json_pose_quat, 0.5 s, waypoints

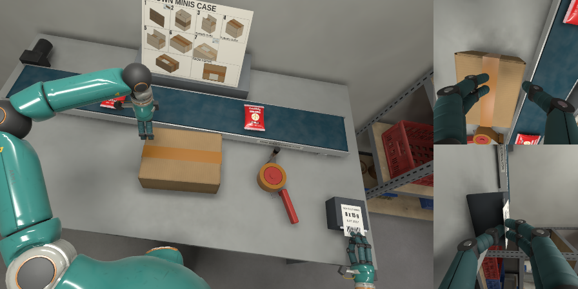R 419 -583 857, 98 16 -10, 10 1 99, 0, tips 0 -9 145, 12 6 147, -12 6 147. L 527 214 999, 1 0 -100, 95 32 0, 56, tips 0 37 145, 12 -36 146, -12 -36 147. Base. Camera 139 -43 1745, 47 3 -88, 27 -96 11
{"right": {"position": [0.419, -0.583, 0.857], "rotation": [0.433, 0.484, 0.562, 0.512], "gripper": 0.000, "thumb": [0.000, -0.009, 0.145], "index": [0.012, 0.006, 0.147], "middle": [-0.012, 0.006, 0.147]}, "left": {"position": [0.527, 0.214, 0.999], "rotation": [0.003, 0.585, 0.811, 0.000], "gripper": 0.056, "thumb": [0.000, 0.037, 0.145], "index": [0.012, -0.036, 0.146], "middle": [-0.012, -0.036, 0.147]}, "base": [0.000, 0.000, 0.000]}

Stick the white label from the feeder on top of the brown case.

{"right": {"position": [0.395, -0.586, 0.886], "rotation": [0.425, 0.486, 0.571, 0.506], "thumb": [0.000, 0.001, 0.141], "index": [0.012, -0.003, 0.143], "middle": [-0.012, -0.003, 0.143]}, "left": {"thumb": [0.000, 0.037, 0.146], "middle": [-0.012, -0.035, 0.147]}}
